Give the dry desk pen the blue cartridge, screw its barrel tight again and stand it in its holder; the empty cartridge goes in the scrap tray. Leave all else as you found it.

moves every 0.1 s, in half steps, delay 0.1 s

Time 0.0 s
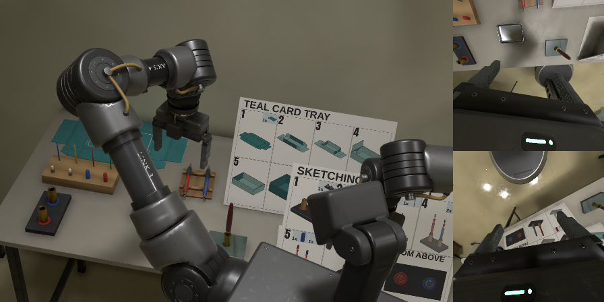C540 R583731448500600500410500544110e644659436 L491735520500600500590500456110e453652471

hold
L500500508502504498500
L500502522503508496500
L501506545505514493500
L502508564510520490500
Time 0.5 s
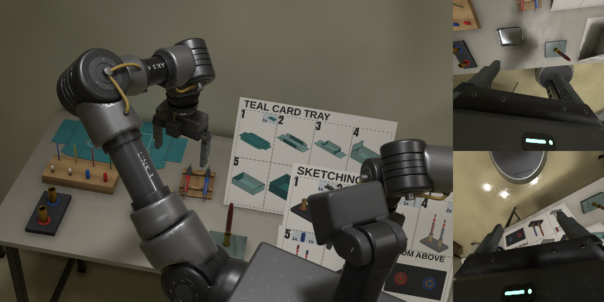C540 R583731448500600500410500544110e643659436 L491735524502600502588499452110e454653472

L504510576513524486500
L501510578513524486500
L501510580513526486500
L503510578513526486500
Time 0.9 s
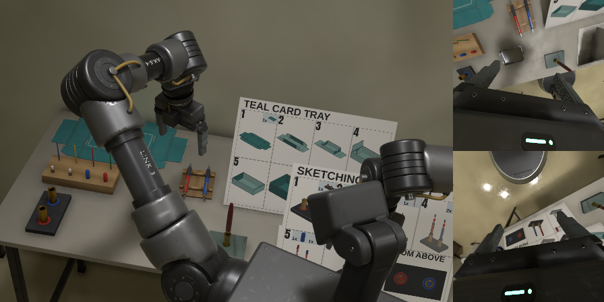C540 R583731448500600500410500544110e643659436 L492737541514599509577495436110e454657477

L505512578513526484500
L504512576513524484500
L502510576513524486500
L500508575515524487500
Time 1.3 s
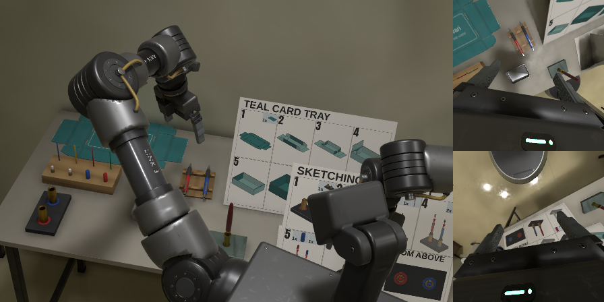C540 R583731448500600500410500544110e643659436 L492739556525596513564494423110e457662483

L502508576515526487500
L502508576513526486500
L504506576513524486500
L505506578513524486500
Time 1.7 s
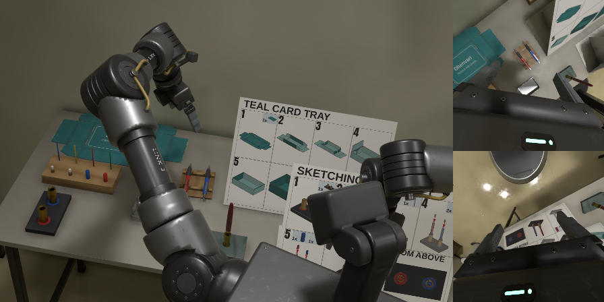C540 R583731448500600500410500544110e643659436 L493741569535592516551495414110e462668491

L505508576513524484500
L505508578513524484500
L505508568512522488500
L504508552510518490500
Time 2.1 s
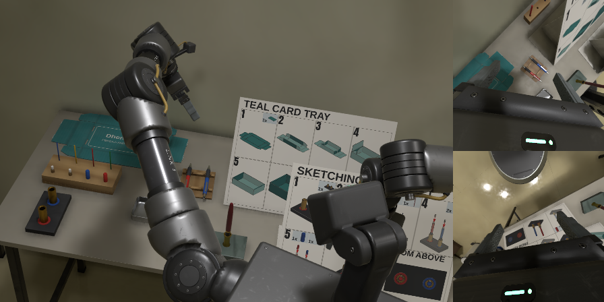C540 R583731448500600500410500544110e643659436 L493742584546587516536498407110e470679501

L506504532507510493500
hold
hold
L500498498500500500500
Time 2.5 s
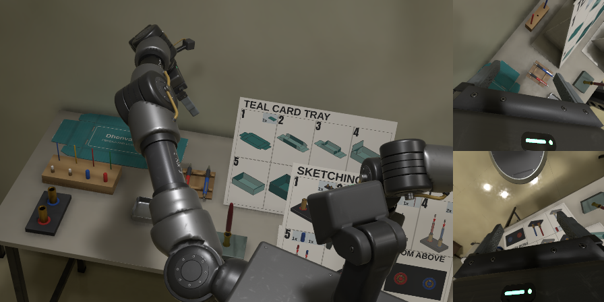C540 R583731448500600500410500544110e643659436 L494743588549585516532500405110e473684504

hold
hold
R493504503499504506460 L502502492500500502460
R487508506498510512460e516508501 L506502481499500504460
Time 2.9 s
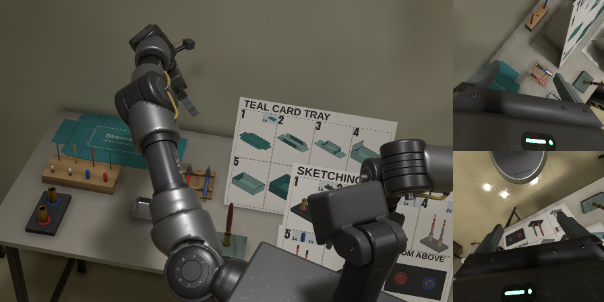C540 R583731449499600500410499544106e644660436 L494743587549586516531500405107e473684503

R478512510496518520460e529512499 L510502467499498506460
R471516511497522526460e537516499 L515504456497498507460
R465518512496524532463e542526502 L518506450496498509461
R465518514494524531500 L517508452496500509500
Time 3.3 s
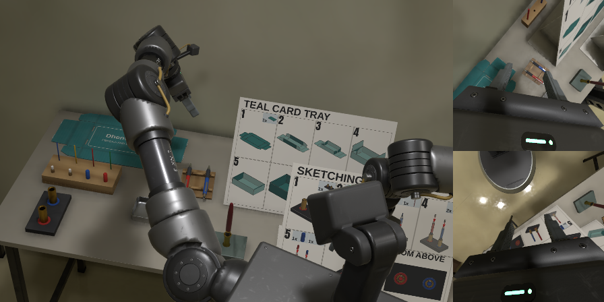C540 R577734451483599498418487556048e650663436 L497744580545588515532500405050e468677499

R466518518494526531500 L517508454496500509500
R466518518496526532500 L517506454497498507500
R464516517496526532500 L517504454497498507500
R464514515496524532500 L519504453496498509500
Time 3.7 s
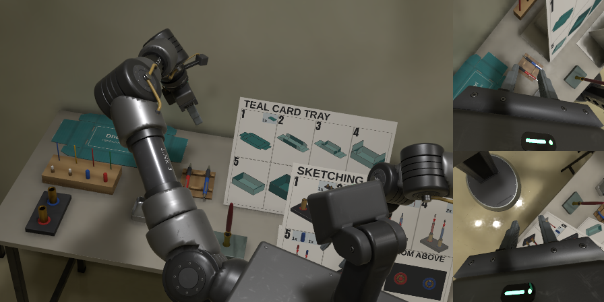C540 R571737454463593500434474570040e657674440 L500746571540591514534500406039e464671494

R466514516494524531500 L520504451496500509500
R468516516494524529500 L519506453496498509500
R466516518496524530500 L517506454496498509500
R464516517496524530500 L515506454496498509500
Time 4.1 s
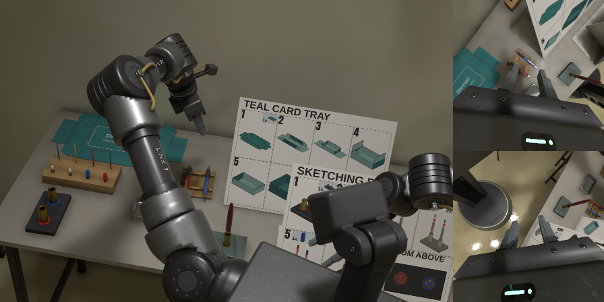C540 R563741458443582505455464582040e663687442 L504747561533594512535500406039e462667490

R466514518496526532500 L515506452496500509500
R468514516496526532500 L517506452496500509500
R468514518496526532500 L519506453497498507500
R466512520494524531500 L520506451495498507500
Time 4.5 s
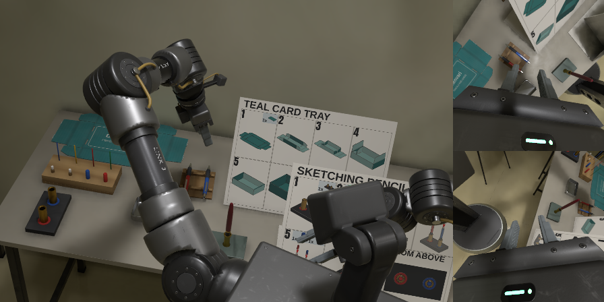C540 R557743461430570513475460588040e666701444 L507748553528595511535500407039e461664488

R466512520494524529500 L518506450494498509500
R468514520496524530500 L517504452496500509500
R472516519496526530500 L515506452496498509500
R472516519496526532500 L517506452497498507500
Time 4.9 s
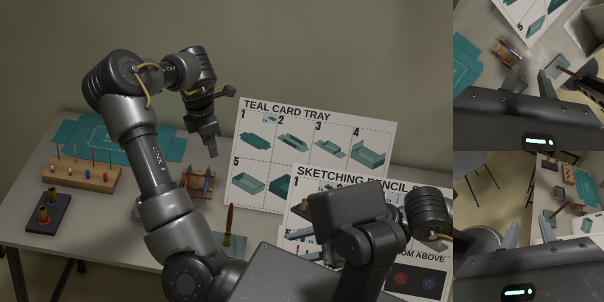C540 R550746466419554524502461592040e667717445 L511749542521597508537500407039e461661486

R472516519494524531500 L517508454496498509500
R472516519494524529500 L517508454496500509500
R471514521496524530500 L517506452496500509500
R470512519496526532500 L518506450497498507500
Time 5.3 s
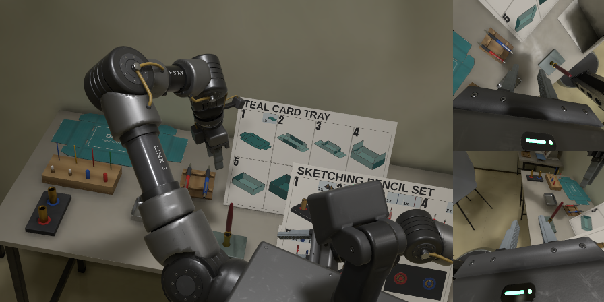C540 R544749470415538536524467591040e665735443 L514751533515599506538500407039e463659485

R470512519496526532500 L515506452497498507500
R472512519494526531500e469606472 L515508452496498509500
R473512521496524530500 L517508454496498509500e514496503
R473514521496524530500 L519506455494498509500e511504508
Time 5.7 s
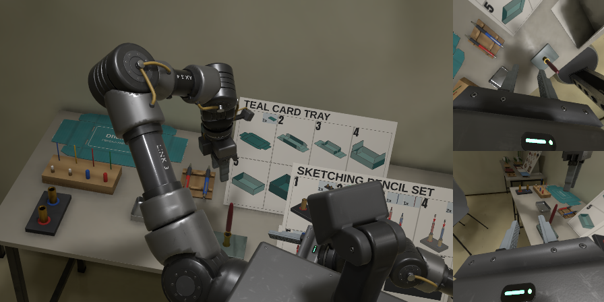C540 R539752474416522550545477586040e660756438 L517752524509600504539500408039e465657484

R473514521496526532500 L517506454494500509500
R475512522494526531500 L517506452496500509500e512502511
R478514520494526531500 L518506450496498509500e512506512
R478512518496524530500 L517506454497498507500
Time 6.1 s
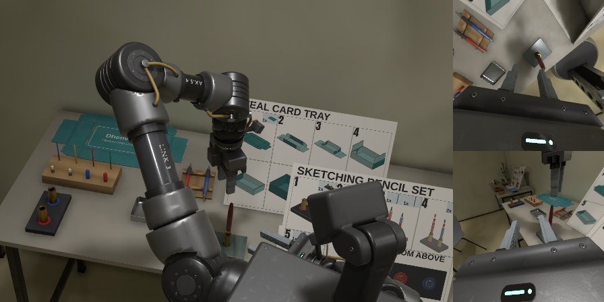C540 R534754477421509561560490579040e647778426 L520753516504600502540500408039e468658486

R483514515497522524500 L513506464497498507500
R488508512499516518500 L509506473e513502509
R495504505500510510500 L507502485
hold
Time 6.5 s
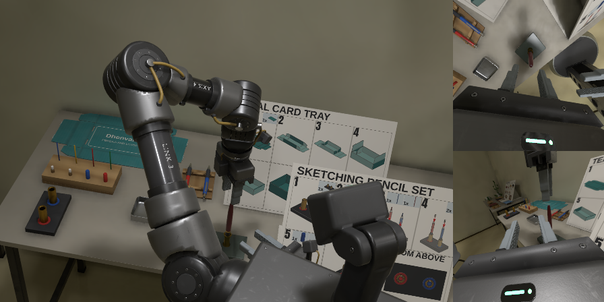C540 R532756480428500570570499572040e636790416 L522754510500600501541501409039e470658488

hold
R500500500
hold
L500506498500500502490
L500516498
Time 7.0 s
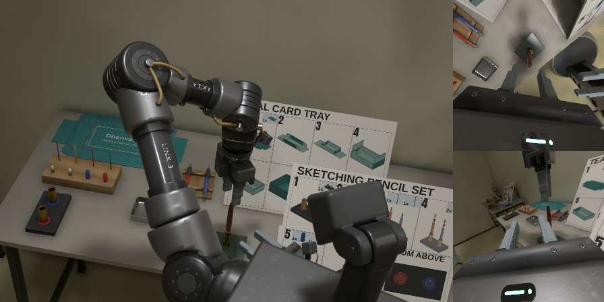C540 R532756480429500570570499571040e636791416 L523755510500600500541500409034e470658488

L501530496
L505544497
L504554499
L504558499498500500500
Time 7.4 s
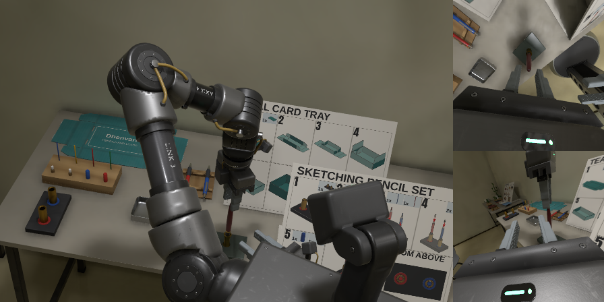C540 R532756480429500570570499571040e636791415 L523763510499600500541501409029e473661492

L500556498
L498556498
L498548500e504536523
L500538500
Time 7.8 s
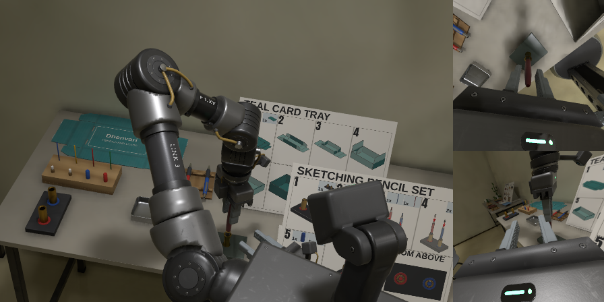C540 R532756480429500570570499571040e636791416 L523773509499600499541500409029e474668497

L502524500
hold
hold
hold
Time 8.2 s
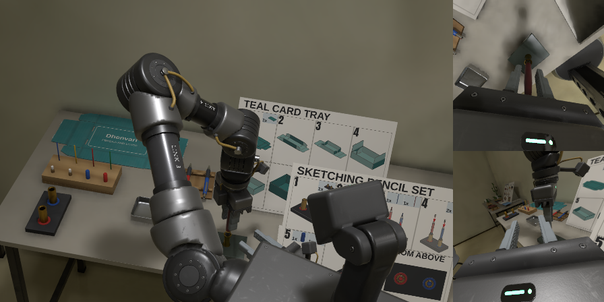C540 R532756480429500570570499571040e636791415 L523777509499600499541500409029e475670498

L502500502500500500497
L502500502500500500497
L502500502500500500497
hold
L500500500500500500497
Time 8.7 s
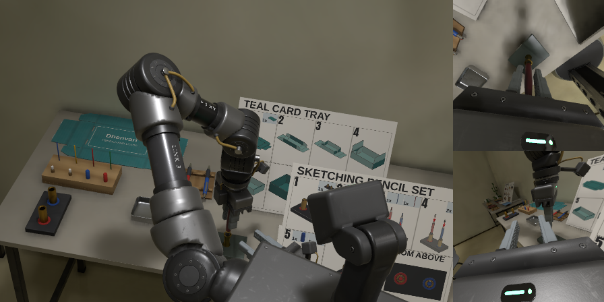C540 R532756480429500570570499571040e636791415 L523777510499600499541500409023e475670498

hold
L500500498500500500497
hold
L500498500500500500497
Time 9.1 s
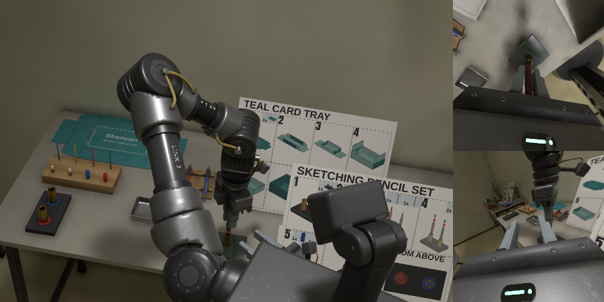C540 R532756480429500570570499571040e636791415 L523777510499600499541500409017e475670498

hold
L500500500500500500497
hold
L500500500500500500497
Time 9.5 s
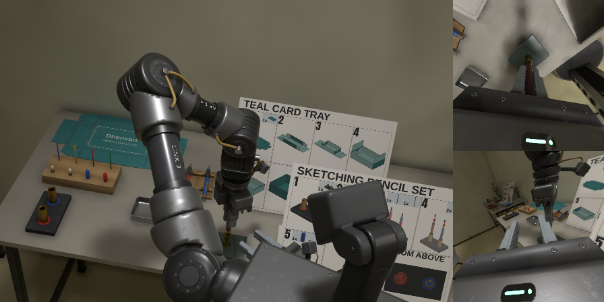C540 R532756480429500570570499571040e636791415 L523777510499600499541500409013e475670498

L500500500500500500497
L500500500500500500497
L500500500500500500497
L500500500500500500497
L500500500500500500497
L500500498500500500497
L500500498500500500497
L500500500500500500497
L500500500500500500497
L500500500500500500497
L500500500500500500497
L500492500500500500497
L500482498500500500497
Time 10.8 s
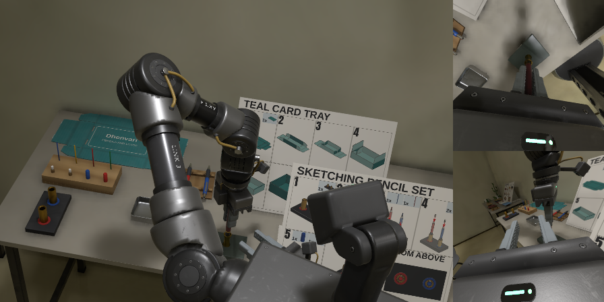C540 R532756480429500570570499571040e636791415 L523776510500600499541500409013e475670498

L500468498500500500497
L500458498500500500497
L500450498
L500450498
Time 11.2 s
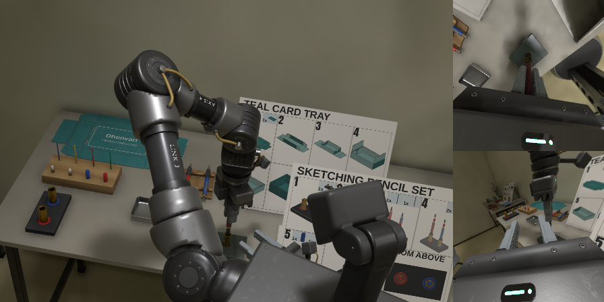C540 R532756480429500570570499571040e636791415 L523770510500600499541500409013e473666495

L502450500
L500450500
L495454493
L491460484
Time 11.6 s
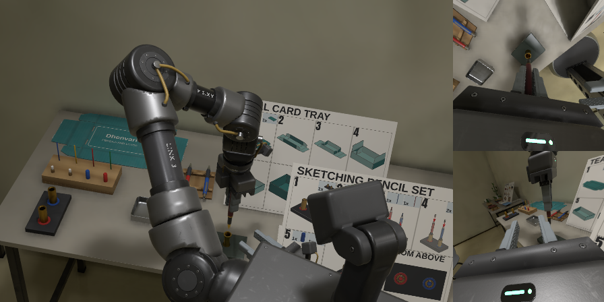C540 R532756480429500570570499571040e636791415 L523760509500600499541500409013e471660490

L484464477
L479468473
L475470471
L475470471
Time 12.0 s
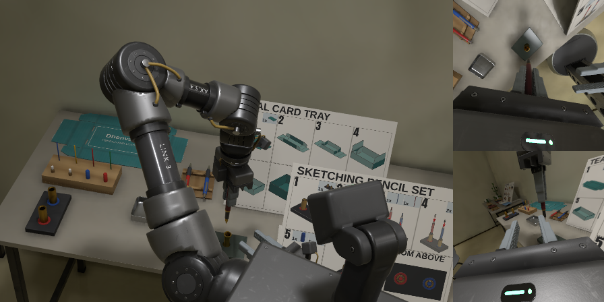C540 R532756480429500570570499571040e636791415 L519753504500600500541500409013e466657485

L475470471
L477470469
L481474474
L486480479e477500481
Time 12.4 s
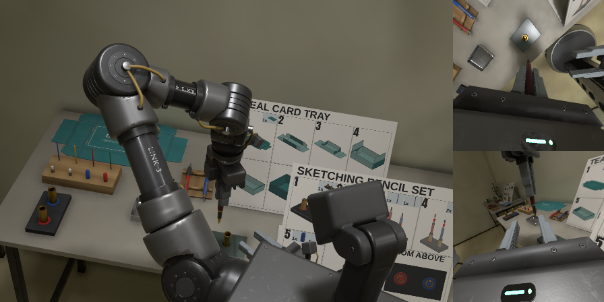C540 R532756480429500570570499571040e636791415 L515747499500600500541500409013e460655479

L492490488
L497496495
hold
hold
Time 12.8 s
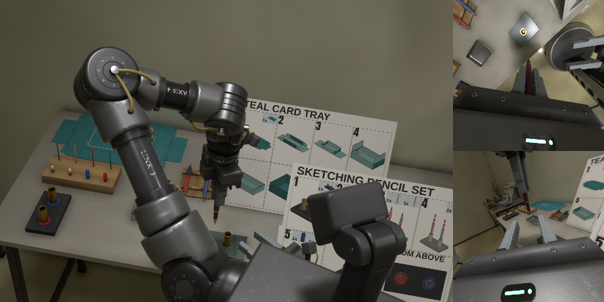C540 R532756480429500570570499571040e636791416 L514745497500600499541499409013e458655478

L500500498500500500497
Re513484517 L500500500500500500497
Re526468534 L500500500500500500497
Re532456545 L500500500500500500497
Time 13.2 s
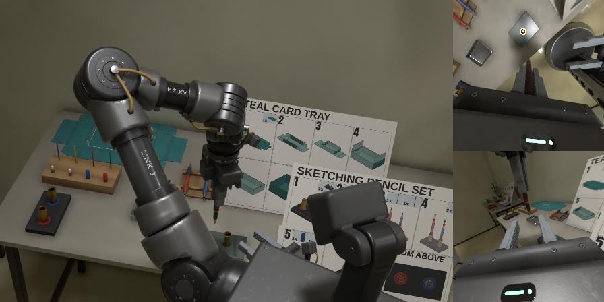C540 R532756480429500570570499571040e638788419 L514745497500600499541499409013e458655478

R500500500e530452547 L500500500500500500497
R495500503500500500488e520454545 L500500500502500500497
R488500512e505462538 L500500500502500500497
R477500522
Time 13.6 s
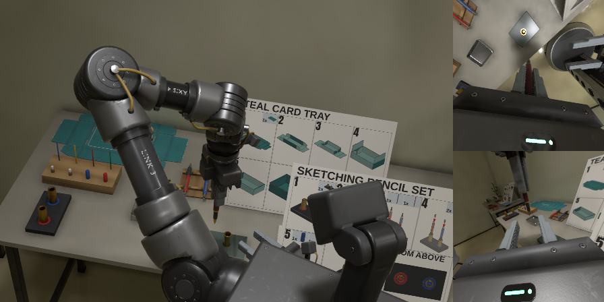C540 R531756481429500570570499571028e642780427 L514746497499600500541500409013e458655478

R467498534498500502500
R458498539 L500500500498500500497
R455496542 L500498500498500500497
R455496540 L500500500500500500497
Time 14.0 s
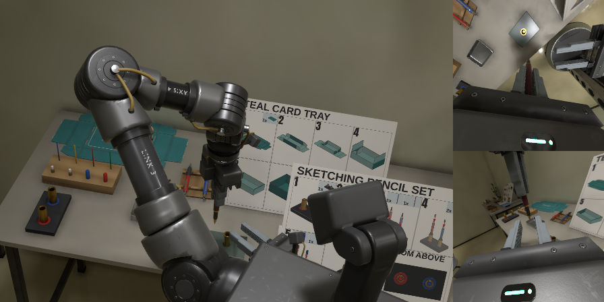C540 R522756489429500570570501571028e635776432 L514746497500600499541499409013e458655478

R455498542 L500500498500500500497
R455500542
R453500542 L500498500500500500500
R458500537
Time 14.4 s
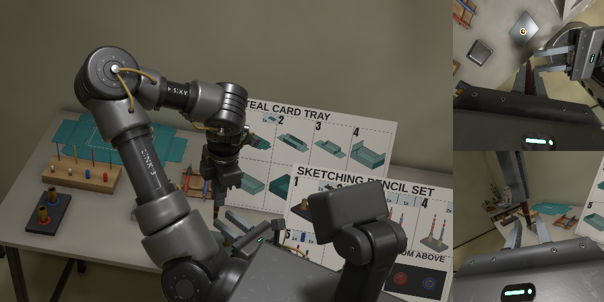C540 R513756498429500570570501571028e626773436 L514746497500600499541500409013e458655478

R468500530
R480500519
R490498508
L502500498500500500497
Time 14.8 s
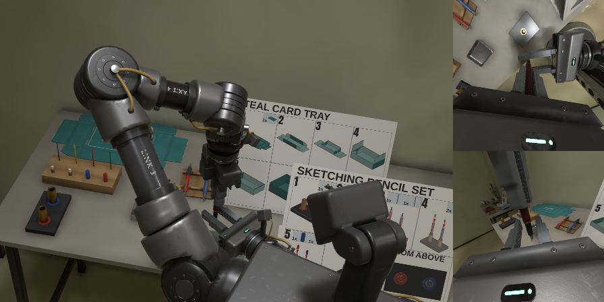C540 R509756501429500570570501571028e620771438 L514746497500600500541500409013e458655478

L500500498500500500497
L500500500500500500497
L500500500500500500497
L500500500500500500497
L500500498500500500497
L500498500500500500497
L500498500500500500497
L500500500500500500497
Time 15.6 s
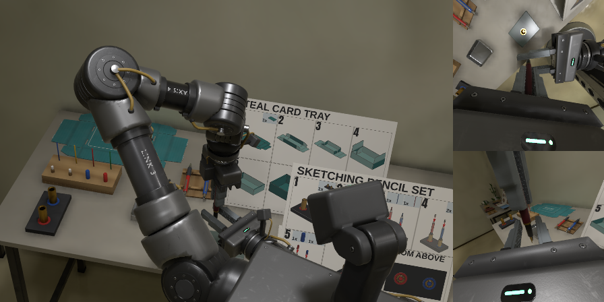C540 R509756501429500570570501571028e620771438 L514746497500600499541500409013e458655478

L500500500500500500497
L502500500500500500497
R500500500500500500492 L502498500500500500497
L500500498500500500497
R500500500500500500492 L500500498500500500497
R500500500500500500492 L500500500500500500497
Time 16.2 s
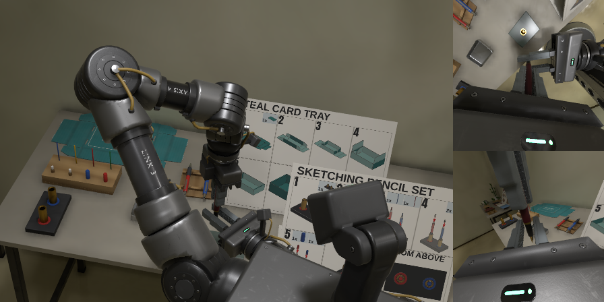C540 R509756501429500570570501571020e620771438 L514746497500600499541500409013e458655478

L500498500500500500497
R500498498500500500492 L500498500500500500497
R500498498 L500500498500500500497
R500498498500500500495
R500500500
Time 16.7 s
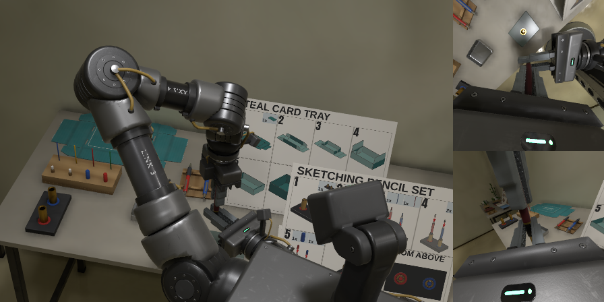C540 R509756501429500570570501571010e620771438 L514746497500600499541499409013e458655478

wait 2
R500500500500500500496
hold
L500500500500500500497
L500500500500500500497
L500500500500500500497
L500498500502500500497
L502498500502500500497
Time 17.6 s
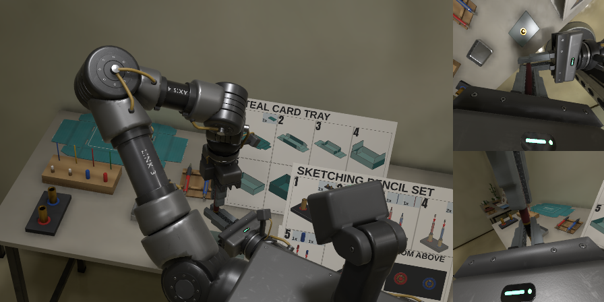C540 R509756501429500570570501571010e620771438 L514746497499600500541500409013e458655478

hold
hold
L500500500
hold
hold
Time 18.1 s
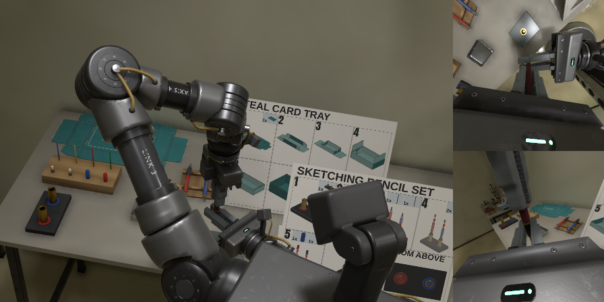C540 R509756501429500570570501571010e620771438 L514746497499600500541500409013e458655478

hold
hold
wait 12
L500500500500494500500
L500500500500482500500
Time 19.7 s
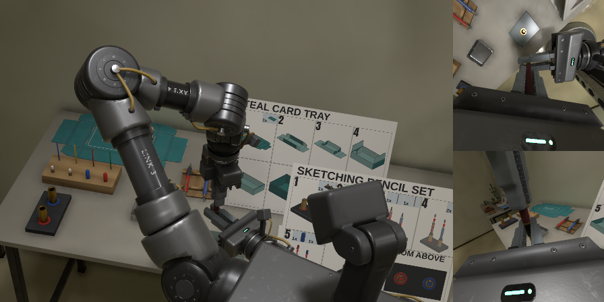C540 R509756501429500570570501571010e620771438 L514746497499600500542500409013e458655478

L502498500500472500500
L500498500500466500500
L500498500500466500500
R500500500500500500500 L500500500502466500497
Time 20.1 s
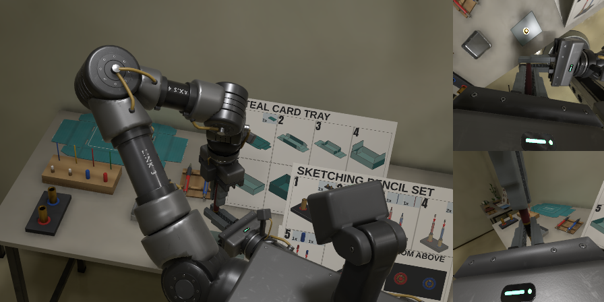C540 R509756501428500570570501572010e620771438 L514746497500600499562500421013e458654477

L500500500502466500497
L502500498500466500497
L502498498500466500497
L500498498500472500497
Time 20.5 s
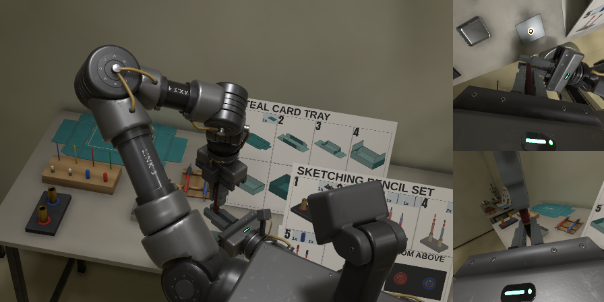C540 R509756501428500570570501572010e620771438 L514746497499600500576500435013e459654477

L500500500500484498497
R500500500 L500500500500494498497
hold
L502498498500500500500
